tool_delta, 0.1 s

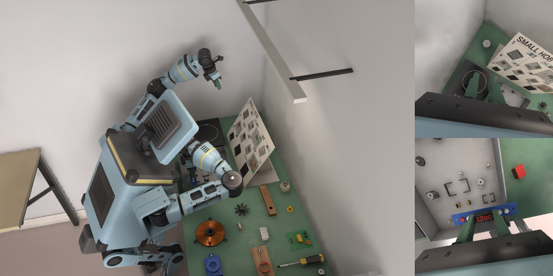R -184 1359 1191, 1 100 0, 15 -1 -99, 39. L -28 1102 1583, 26 96 13, 47 -1 -88, 22. Base. Camera 1454, -5 68 73, 100 8 0

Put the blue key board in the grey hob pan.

R480463501501500498462 L500500500 B500500500
